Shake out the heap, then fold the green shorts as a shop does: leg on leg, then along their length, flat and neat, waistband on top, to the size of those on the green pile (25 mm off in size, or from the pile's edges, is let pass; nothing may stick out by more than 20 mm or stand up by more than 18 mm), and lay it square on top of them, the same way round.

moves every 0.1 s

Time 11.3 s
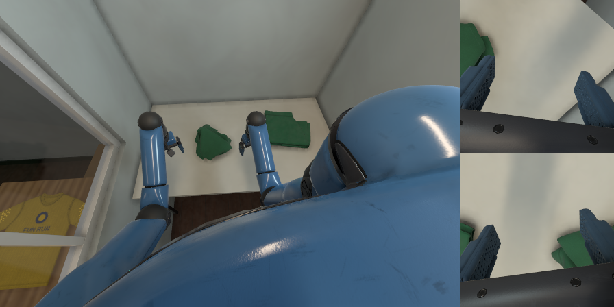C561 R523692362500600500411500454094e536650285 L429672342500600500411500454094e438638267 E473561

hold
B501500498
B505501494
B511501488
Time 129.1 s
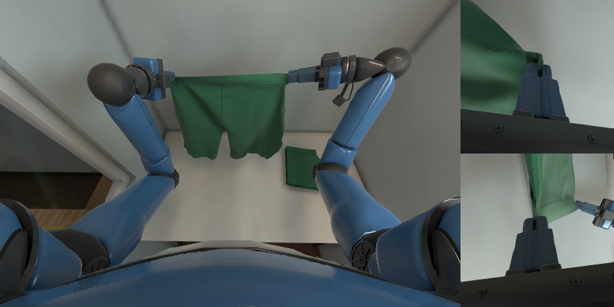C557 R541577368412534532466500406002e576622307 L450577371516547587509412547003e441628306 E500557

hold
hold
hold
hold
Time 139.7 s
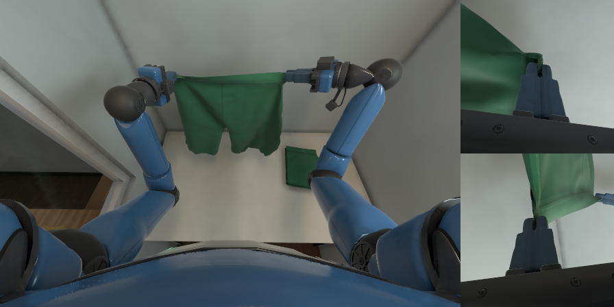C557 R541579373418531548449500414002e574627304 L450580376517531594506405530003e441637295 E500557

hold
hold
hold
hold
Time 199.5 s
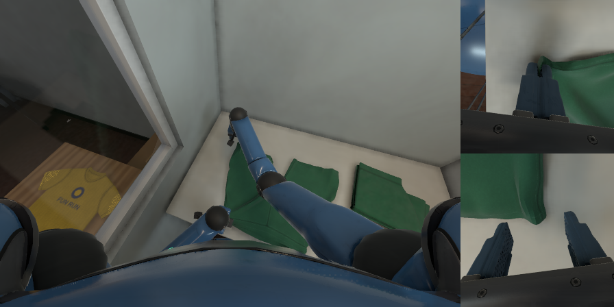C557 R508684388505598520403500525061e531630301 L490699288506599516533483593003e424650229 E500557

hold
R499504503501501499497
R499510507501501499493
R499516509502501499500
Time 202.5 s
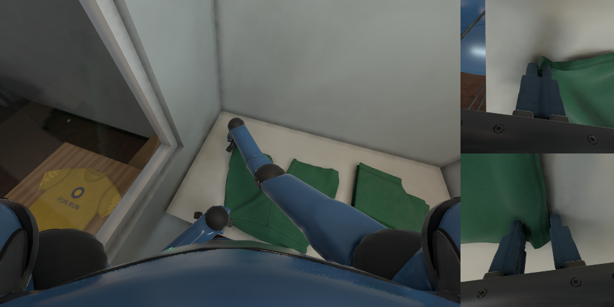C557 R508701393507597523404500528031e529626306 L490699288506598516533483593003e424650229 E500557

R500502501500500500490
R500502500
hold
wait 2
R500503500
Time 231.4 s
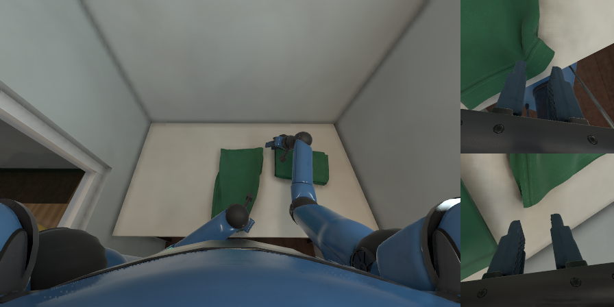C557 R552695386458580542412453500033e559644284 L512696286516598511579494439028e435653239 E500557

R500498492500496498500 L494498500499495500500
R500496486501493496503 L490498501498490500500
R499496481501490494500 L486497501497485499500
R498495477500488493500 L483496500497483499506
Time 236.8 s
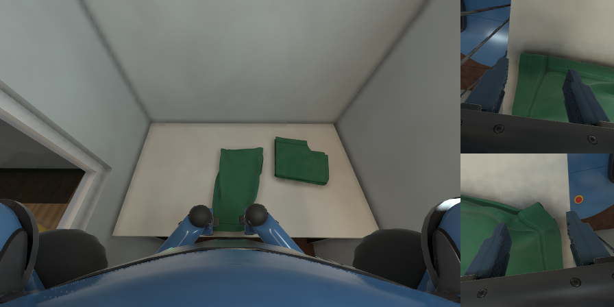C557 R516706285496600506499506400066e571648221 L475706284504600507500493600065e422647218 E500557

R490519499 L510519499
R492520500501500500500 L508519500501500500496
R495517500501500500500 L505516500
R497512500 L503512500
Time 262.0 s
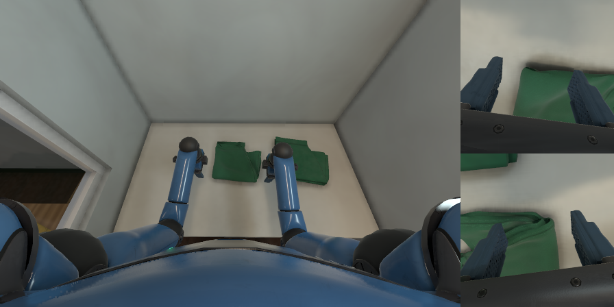C557 R543695344493599508493508401075e550652261 L461694350508599508506491599078e446650267 E500557

L500500500500500500503
R499500500 L501500500500500500497
R495501501501501500500 L506502500
R489504501 L512504501501501501493
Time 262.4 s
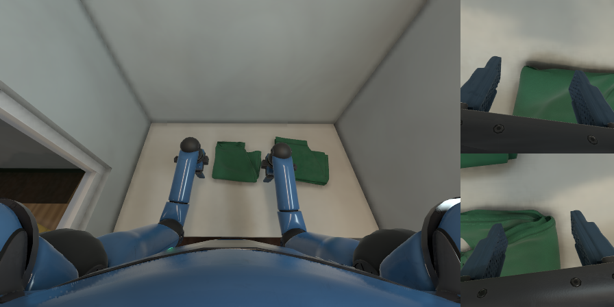C557 R542695344493599509492509401075e550652260 L463695350507599509506491599081e446650267 E500557

R484508502501501500500 L518508501
R480511503502501499503 L521511501501502501497
R480513503502502499500 L520514502502502501500
R483514503 L518515502502501500500
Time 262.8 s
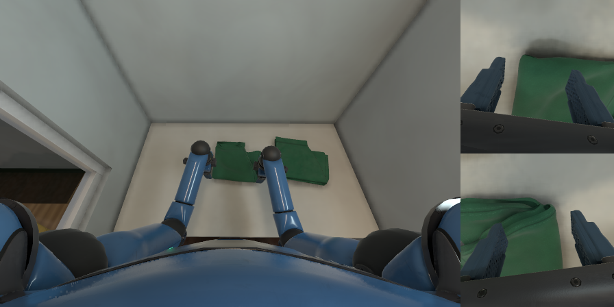C557 R533701345495599512490511401075e549652260 L471701351506599511509489599073e449650268 E500557

R486516503501501499500 L516516502501501500500
R488517503502501499495 L513517502501501500500
R490519502 L510520502
R492521501 L508521502
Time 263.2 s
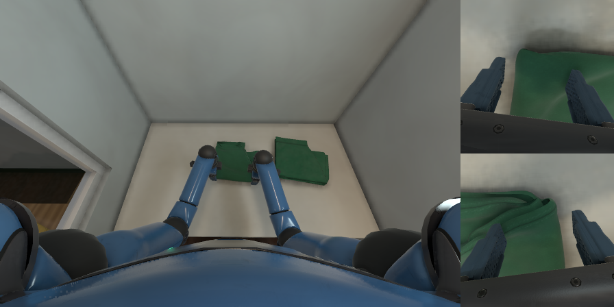C557 R528709347496599513489513401074e547652261 L477709352506599511510488599073e450649269 E500557

R495518501500500500505 L505518501
R497513501 L503513500
R498507500 L501507500
hold
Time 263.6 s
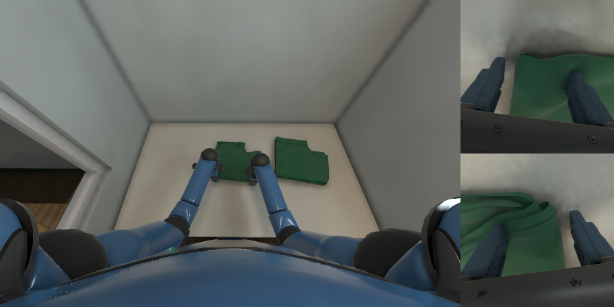C557 R527714347496599513489513401073e547651261 L478714352506599512510488599073e451649269 E500557

hold
hold
hold
R500503501 L500503501
R500505502 L500505502
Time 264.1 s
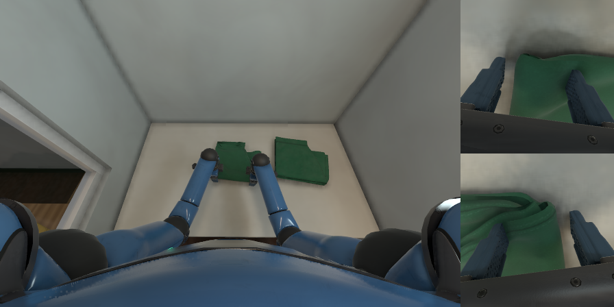C557 R527715347496599513489513401073e547651262 L478715353506599512510488599073e451649270 E500557

R500503502
R500501501
L500500500
hold
hold
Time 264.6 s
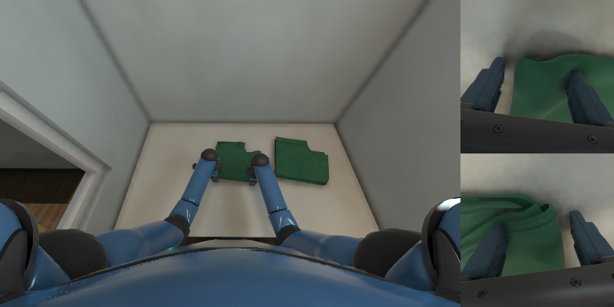C557 R527716348496599513489513401073e547651262 L478715353506599512510488599073e451649270 E500557

hold
hold
L501501501
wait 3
R500500500
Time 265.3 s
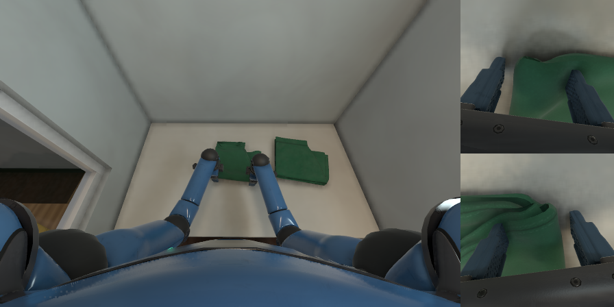C557 R527716348496599513489513401073e547651262 L478716353506599512510488599073e451649270 E500557

R500502500 L500502500
R500503500 L500504500
R500503500 L500504500
R500503501 L500503501
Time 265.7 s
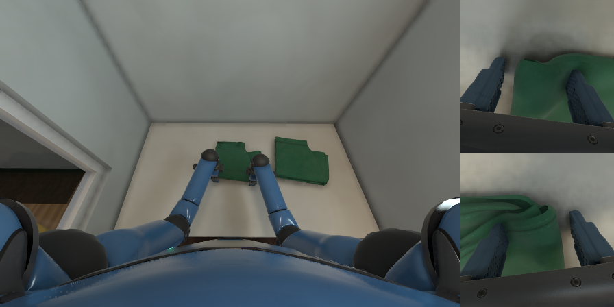C557 R527717348496599513489513401073e547651262 L478717353506599512510488599073e451649271 E500557

R500503501 L500503501
R500503500500500500490 L500503500500500500489
R500501500
hold
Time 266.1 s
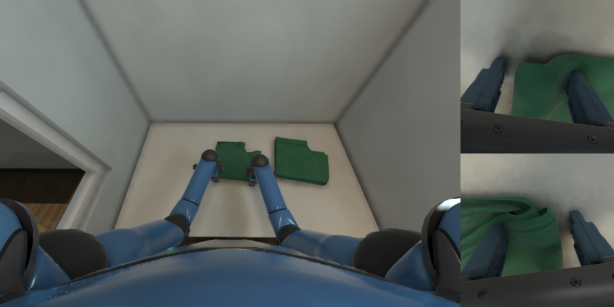C557 R527718348496599513489513401073e547651263 L478718354506599512510487599073e451649271 E500557

hold
hold
hold
R500501500500500500489 L500502499499500500490
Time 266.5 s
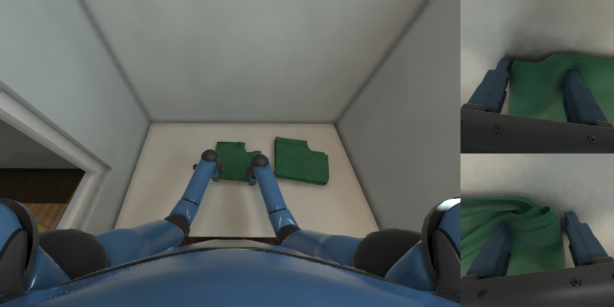C557 R527718348496599513489513401063e547651263 L478718354506599512510487599062e451649271 E500557

hold
L500502499499500500497
R500502500 L500503499
R500503500 L500504498
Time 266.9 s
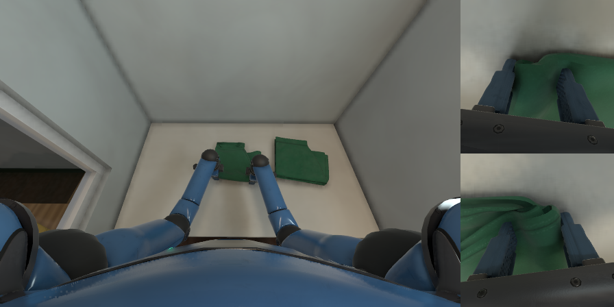C557 R527718348496599513489513401052e547651263 L478718354507599512510487599050e451649271 E500557

R500504500 L500504498
R500504500499500500490 L500504498499501501490
R500505500
L499505499499500500500
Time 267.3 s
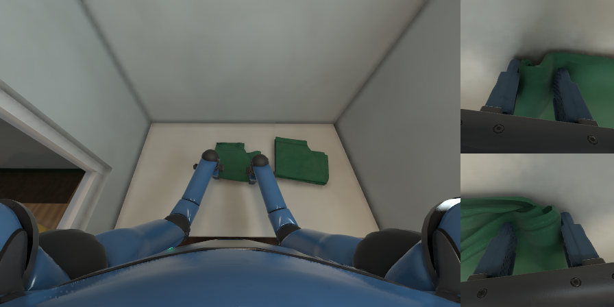C557 R527718349496599513489513401052e547651264 L478718354506599513510487599041e451649272 E500557

R500504500
L500505498
R500504499499500500497
L499505498498500501503
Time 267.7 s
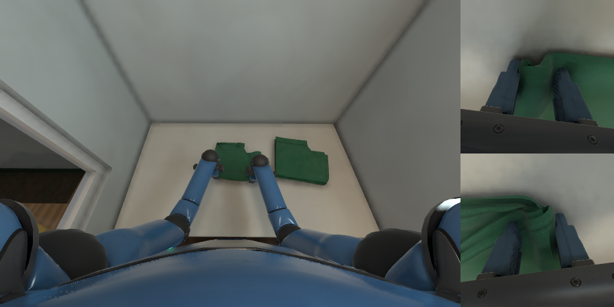C557 R527718349496599514489513402041e547651264 L478718354507599513510486599041e451649271 E500557

hold
R500504498499500500490 L500505498499500500490
hold
hold
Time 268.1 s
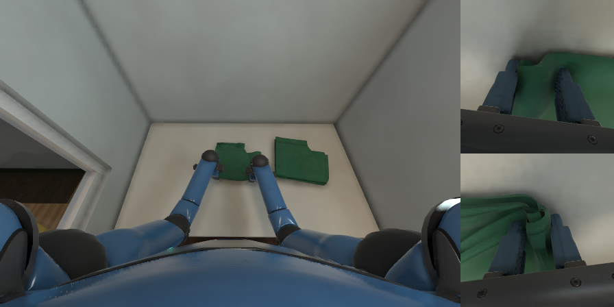C557 R527718349496599514489514402031e547651263 L478718354507599513510486599044e451649271 E500557

R500505499
hold
hold
R500504498499500500490 L499505499498500501490
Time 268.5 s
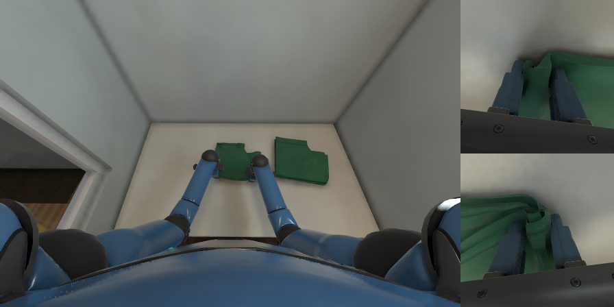C557 R527718349496599514489514402032e547651264 L478718354507599513510486599033e451649271 E500557

L499505499498500501490
L500506498498500500496
hold
hold
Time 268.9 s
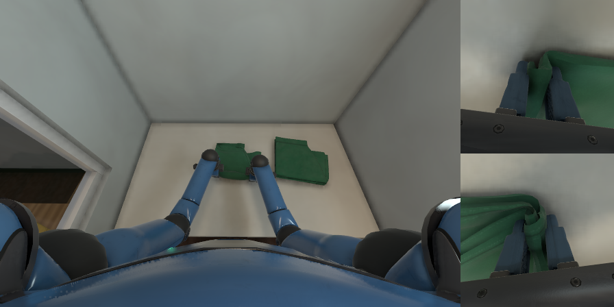C557 R527718349496599515489514402023e547651263 L479718355507599513510486599024e451649272 E500557

hold
R500504499498500500490 L499505497499500501490
R500504499498500500490 L499505497499500501490
L500506498498500500492
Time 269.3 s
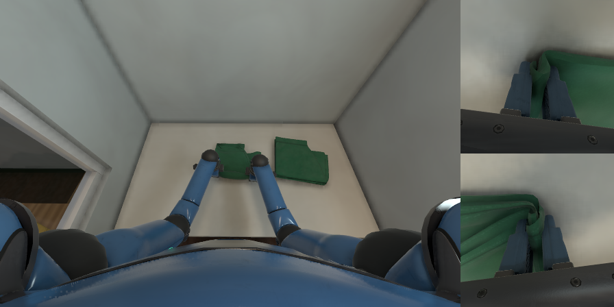C557 R527718349496599514489513402017e547651264 L478718355506599513510486599018e451649271 E500557

hold
R501504499499500500492 L499506498498500501491
R501504499499500500492
R500504499499500500492 L500506498499500501492
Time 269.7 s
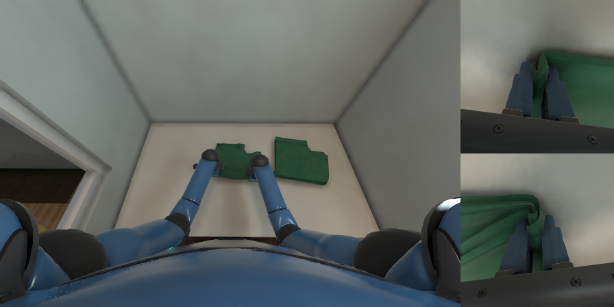C557 R527718349496599514489513402017e547651263 L478717355506599513510487599016e451649272 E500557

L500506498499501500492
L499506498499501500492
R501505499499500500493
R501505499499500500493
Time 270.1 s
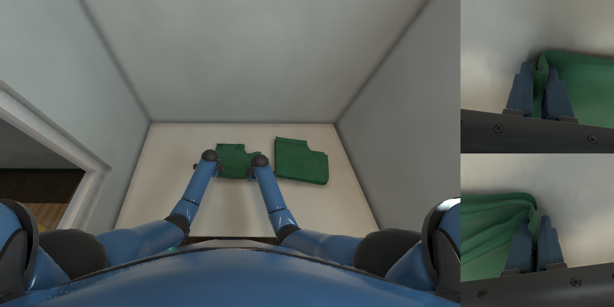C557 R527718349496599514489514402010e547651263 L478717355507599514510486598016e451649271 E500557

R501505499499500500495
R501504499499500500495
hold
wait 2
R501499501 L499500500
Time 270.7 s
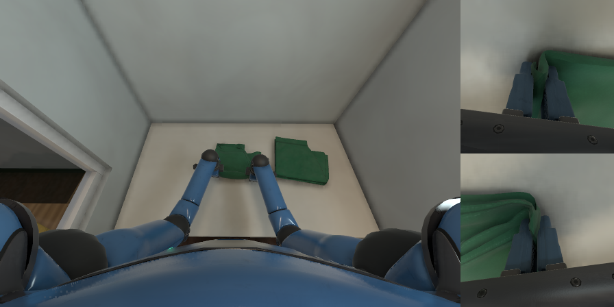C557 R527717349495599514489513402009e547651263 L478717354507599513510486598016e451649271 E500557

R501493503500501499500 L500494502
R501485506501501499500 L500486506500499500500
R501478508502500499500 L500479508502499500500
R502476510503500499500 L501477509503500500500
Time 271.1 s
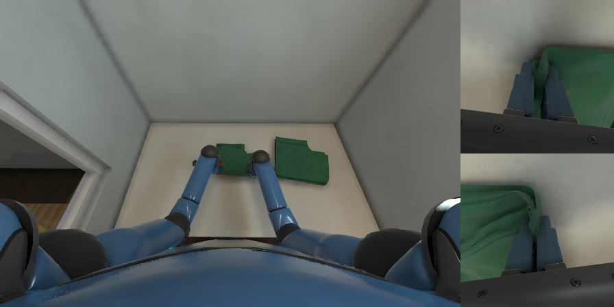C557 R527711350497599515489515402008e547651263 L478711356506599514509486598015e451649271 E500557

R502476511504500499500 L501477510504500500500
R501477512504500499500 L501477512504500499500
R501478512504501499500 L501477513504500499500
R502478514505501500500 L501478514504499500500
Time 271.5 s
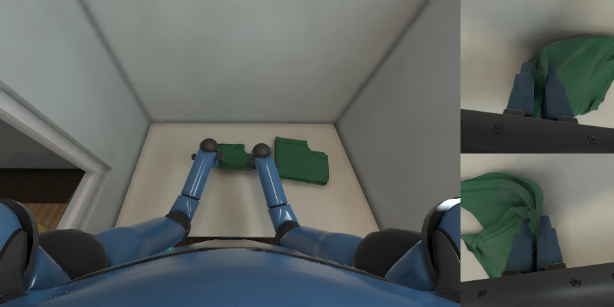C557 R528700356498598522488522403008e546650265 L479700362507598521509479597015e452648273 E500557

R502478515505500500500 L501478515504499500500
R502479516504500499500 L502478516505500499500
R502480516504500499500 L502480516505500499500
R502483513504500500500 L501483513
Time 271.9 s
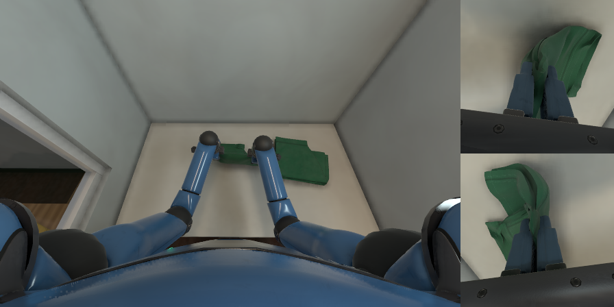C557 R528690363498596528488528405008e545649270 L480691369508596527508472596015e453647277 E500557

R502488509503500500500 L500488510502500500500
R501494505 L500494505
L500498501501500500500
hold
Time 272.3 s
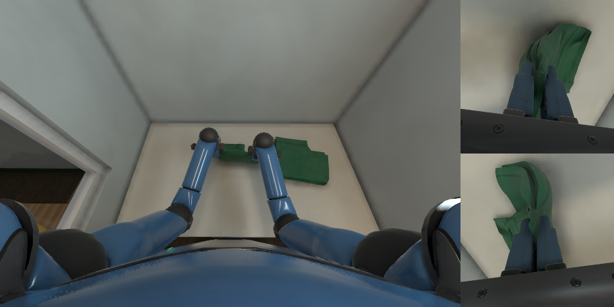C557 R529688365498595530488529405008e545649271 L480689371508596529508471595015e453646278 E500557

hold
hold
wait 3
R501495504502500500500 L500494504502500500500
R501489508504500499500 L501488508503500500500
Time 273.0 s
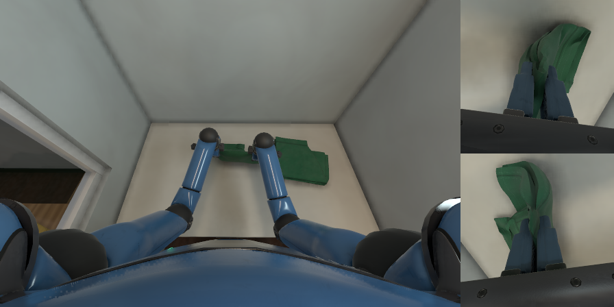C557 R529688366498595531488531405008e545649271 L480688372508595530508470595015e453646279 E500557

R502482512505501499500 L501482512505500499500
R502478515506501500500 L501478516506500499500
R502476516507500500500 L502476517507500499500
R502475516507500499500 L502475516507500499500
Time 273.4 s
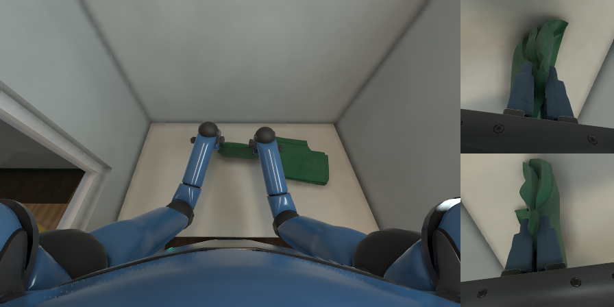C557 R529679372499592539488539409008e545648274 L481679378509592538508462592014e454644282 E500557

R502475515507501499500 L502474514507500499500
R501475513507501499500 L501474514507499499500
R501474512507500499500 L501474513507499499500
R501474512507500499500 L501473512507500499500
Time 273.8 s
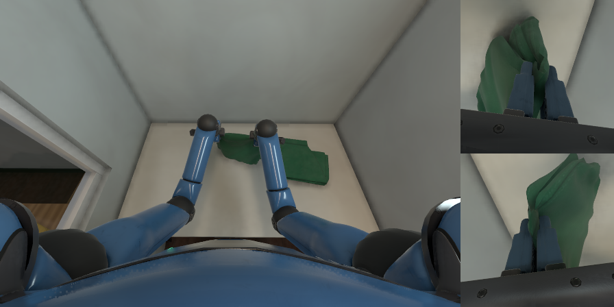C557 R530667379501588548488548413008e544646278 L482667385510588547506452588014e455643285 E500557

R502474511507500499500 L501473511506500499500
R502473511506500499500 L501473510506500500500
R501472510506501500500 L501472510507500500500
R501472509507501500500 L501473509506499499500
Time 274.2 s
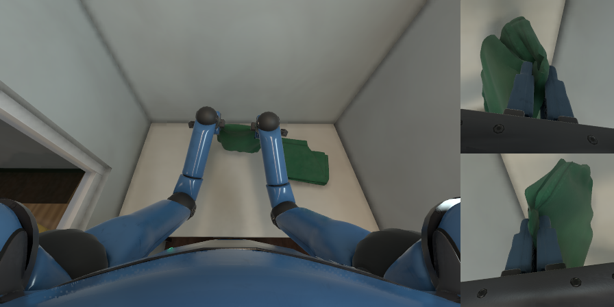C557 R531656384502583556488556418008e543645281 L482655390510583555506444582014e456641287 E500557

R501472508507500499500 L501472508506499499500
R501472507506500499500 L501472507506500499500
R501477505505500499500 L500477505505500499500
R501483504504500500500 L500484504504500500500
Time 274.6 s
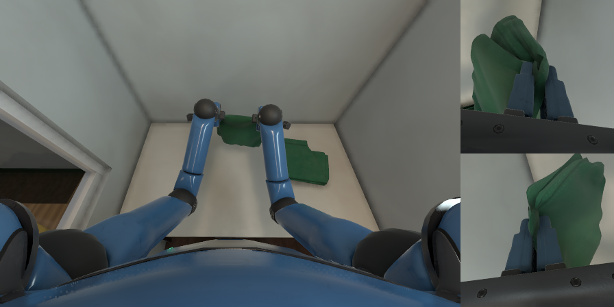C557 R531644387503577563489563423008e543643285 L483644393511578562505437578014e457639290 E500557

R500492502 L500491502
hold
hold
R500499499
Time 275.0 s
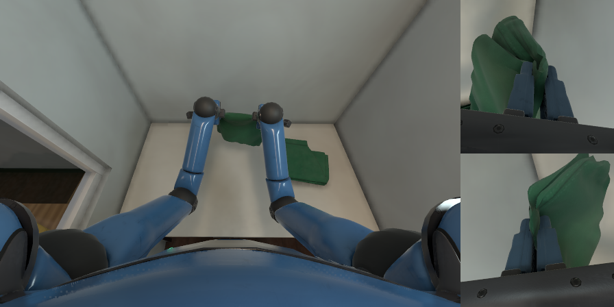C557 R531642388502576564488564424008e542643285 L483642393511577563505436577014e457639291 E500557

hold
hold
hold
hold
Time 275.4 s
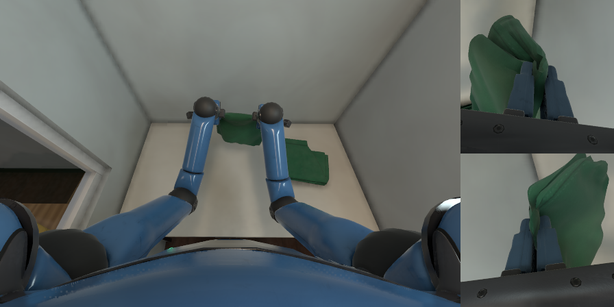C557 R531642388502576564488564424008e543643285 L483642393511577563505436577014e457639291 E500557

hold
hold
hold
hold
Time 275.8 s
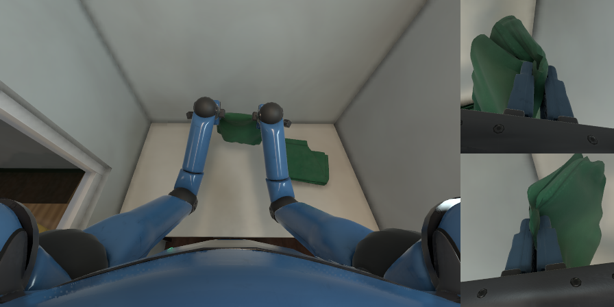C557 R531642388502576564488564424008e542643285 L483642393511577563505436577014e457639291 E500557

hold
hold
hold
hold
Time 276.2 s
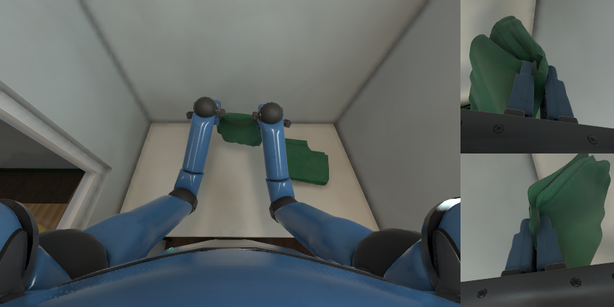C557 R531642388502576564488564424008e542643285 L483642393511577563505436577014e457639291 E500557

hold
hold
hold
hold
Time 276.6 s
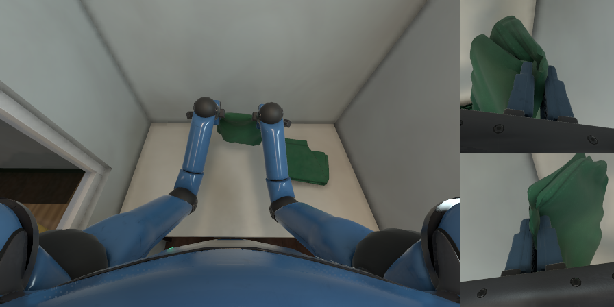C557 R531642388502576564488564424008e542643285 L483642393511577563505436577014e457639291 E500557

hold
hold
hold
hold
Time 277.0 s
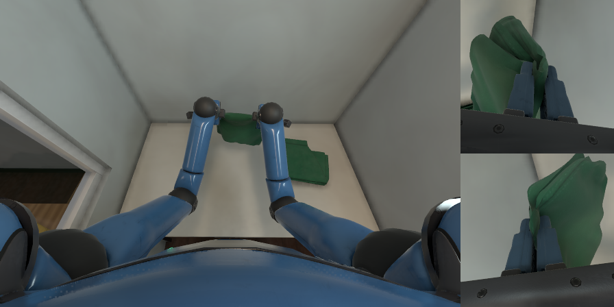C557 R531642388502576564488564424008e542643285 L483642393511577563505436577014e457639291 E500557

hold
hold
hold
hold
